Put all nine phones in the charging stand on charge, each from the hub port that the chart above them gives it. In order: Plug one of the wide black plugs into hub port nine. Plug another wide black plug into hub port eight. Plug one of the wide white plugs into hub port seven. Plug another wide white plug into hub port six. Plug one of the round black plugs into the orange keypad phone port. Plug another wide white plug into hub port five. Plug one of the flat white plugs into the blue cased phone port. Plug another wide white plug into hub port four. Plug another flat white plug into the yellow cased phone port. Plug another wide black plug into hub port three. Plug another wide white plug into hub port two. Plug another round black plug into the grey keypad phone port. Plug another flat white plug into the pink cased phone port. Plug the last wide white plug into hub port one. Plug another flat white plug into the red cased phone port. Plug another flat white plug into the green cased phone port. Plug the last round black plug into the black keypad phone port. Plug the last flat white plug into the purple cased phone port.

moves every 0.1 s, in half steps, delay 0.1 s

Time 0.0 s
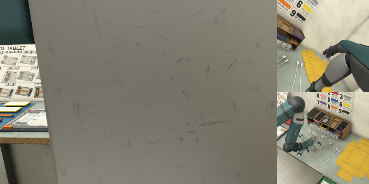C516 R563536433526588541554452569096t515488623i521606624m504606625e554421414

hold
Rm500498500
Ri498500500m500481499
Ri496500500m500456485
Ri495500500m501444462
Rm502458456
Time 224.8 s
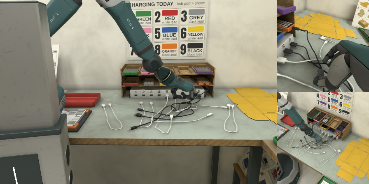C516 R549578485514589544595500470011t517528606i517566607m506543574e461463455

R541500418494512503500
R539500418494512503500
R536500424496510502500
R529500437496508502500
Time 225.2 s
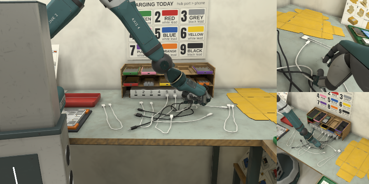C516 R557578467516591539592501461011t517528606i517566607m506543574e464464449

R521500454
R511500477497502500500
hold
R500500497
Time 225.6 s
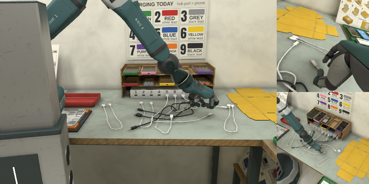C516 R561578460516591537591501459011t517528606i517566607m506543574e466466445

hold
hold
R516510507
R532522513500498500500
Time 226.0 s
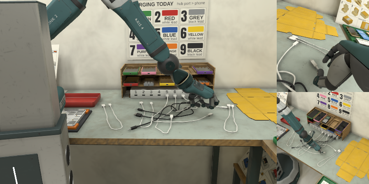C516 R561578460517591537591500459011t517528606i517566607m506543574e466466445

R539534517
R534536516
R522534509
R509530505
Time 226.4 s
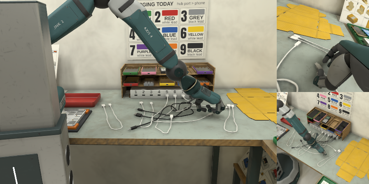C516 R569585463516591537592501460011t517528606i517566607m506543574e472473447

R501516501500500497500
R499506501
R500502500500500500500
Rt500502499i500498499m500500499
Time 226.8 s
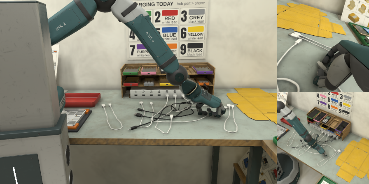C516 R569588463516591538592500460011t518529606i517566607m506543574e474476447

Rt500504499i501495499m500500497
Rt500506498i501494498
Rt501512495i502489495m500500497
Rt502518492i503484491m500500497
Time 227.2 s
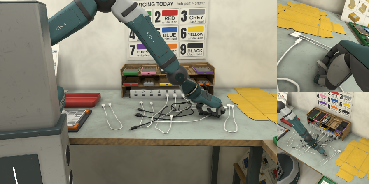C516 R569589463516591538592500460006t518532605i518562606m506543571e474476447

Rt501512495i502489495m500500497
Rt501508497i501492497m500500497
Rt501504498i500494498m500500497
Ri501494497m500500497
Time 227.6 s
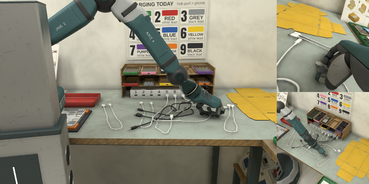C516 R569588463516591538592500460000t518536605i519560607m506543567e474476447

Rm500500497
Rt500507497i501492497
Rm500501498
hold
Rt501510496i502490495m500501499
Rt501512494i502488494m500501499
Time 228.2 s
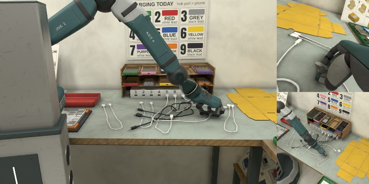C516 R569588463516591538592500460001t518536605i518559607m506544563e474476447

R497498500t502515492i503486492
R497482500t502516490i503484490
R497462500t502516491
R493450502t501512494i502488493m500500499
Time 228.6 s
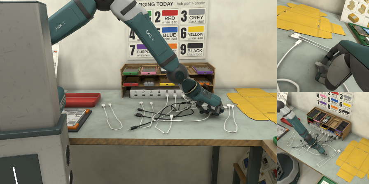C516 R569586463516591537592500460001t518536606i519559607m506545562e473475447

R490446505500498500500t501508496i500492495
R486446509
R479442513499496501500
R472436518499494501500m500500501
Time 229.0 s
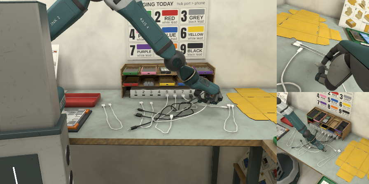C516 R566574464516591538592500461001t518535606i518558607m506545562e467468447

R468434525499494501500
R466440545500490500500
R465452566499486501500t501510494i502490494
R469474586499482501500t501508496i502492496
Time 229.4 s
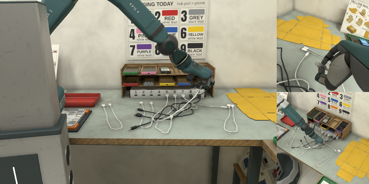C516 R559561472513592538594500467001t518535606i518558607m506545562e458459448

R475498597499482501500
R482520601500482500500t501510494i502490494
R489536597500484500500t501512494i502489493
R494546588500486500500t501514492i502487491
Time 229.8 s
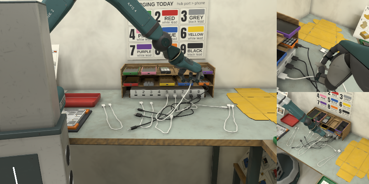C516 R555562492508592538598500480001t518535606i519558607m506545563e455458454

R500548576500488500500t502516491i503485490
R502534565500490500500t502517490i501484489
R502520551501492499500t503518489i503483488
R499508527t502517489i503484489
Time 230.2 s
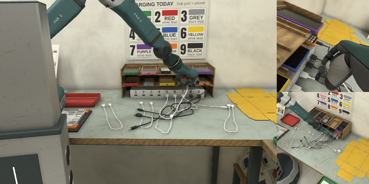C516 R555570505504592539599501488001t518536606i518558608m506545563e461465462

Rt502513492i503488492m500500499
Rt501509495i502491495
Rt500507496i498492495
Rt502507496
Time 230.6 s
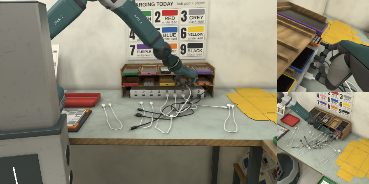C516 R555571509504592539599500490000t517536606i524558608m506545562e462466464

Rm500500501
hold
hold
R492498485500502500500
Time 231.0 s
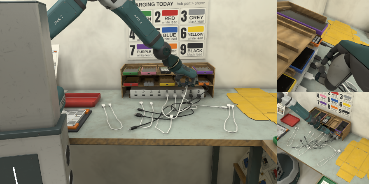C516 R555571509504592539599500490002t519535606i518558607m506545562e462466464

R482500467499504501500t501510496
R468506464
R457512473
R450516477
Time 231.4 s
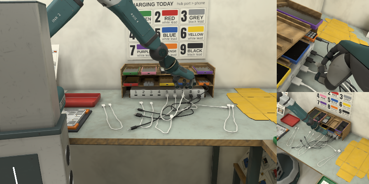C516 R549572503504592539599500488001t519536606i518558607m506545563e460463461

R448516476
R447516475497498500500
R447516475
R443518473
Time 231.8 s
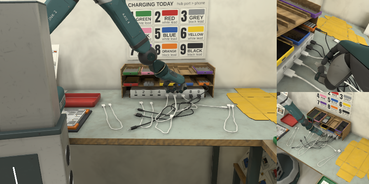C516 R538575498505593538599500488001t519536607i518558607m506545563e455460460

R441518472499500501500
R440518471
R438520472499500501500
R441526472
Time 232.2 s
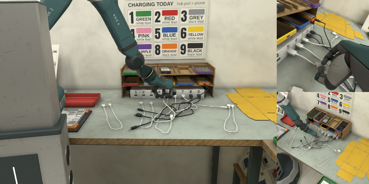C516 R527579492505593537599500488001t519535607i518558607m506545563e452456458

R451532473499500501500
R470538480499502501500
R488538486t500510494
R498524493
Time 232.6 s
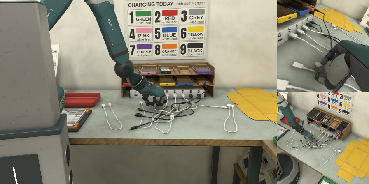C516 R516586487504593536599500487001t519535607i518558607m506545563e452457457

hold
Rt500511494i502489495
Rt500513493i503487494
R500500500t500515491i503486492
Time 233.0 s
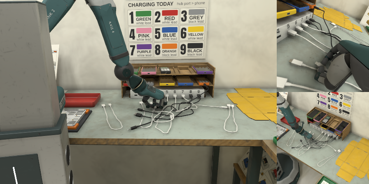C516 R516588486505593536599500487001t519536606i519558607m506545563e454458457

hold
Rt501515491
Ri501485491
hold
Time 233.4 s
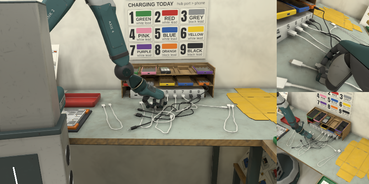C516 R516587486505593536599500487001t516536606i518558608m506545563e454458457

R500500500
hold
hold
hold
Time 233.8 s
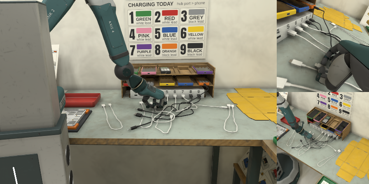C516 R516587486504593536599500487001t517536606i520558608m506545563e454458457

Rt502512494i501489494
Rt501504498i500496498
Rt500499500i500501500
Rt500496500i500503500
Rt500494500i500506500
Rt500493502i499507500m500499505
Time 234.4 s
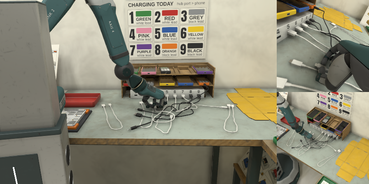C516 R516587486504593536599500487002t517535606i520559608m506545563e454458457

Rt501496500m500498507
Ri499502500m500499508
Rm500500506
R500492497i499500500m500500505
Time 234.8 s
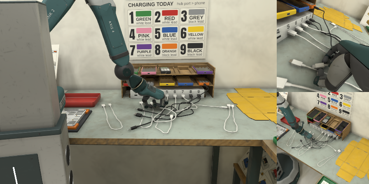C516 R516587486504593536599500487011t517529607i519565608m506543568e454458457

R498484496500502500500
R497476492
R495472487501504499500
R484474485510512498500
